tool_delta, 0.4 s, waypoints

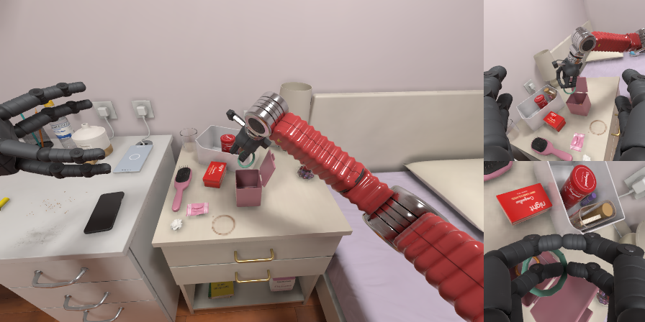R 9 353 561, -19 75 64, 59 -43 68, 0, tips 18 -8 130, 18 5 130, -18 9 131, -18 -9 131. L -245 147 294, 83 7 56, 49 39 -78, 126, tips 18 74 147, 18 -74 147, -18 -74 147, -18 74 147. Camera 1225, 0 59 81, 100 0 0

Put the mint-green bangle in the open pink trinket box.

R482484526t500501499i500498499m500495498r500505498 L500500500500500500500
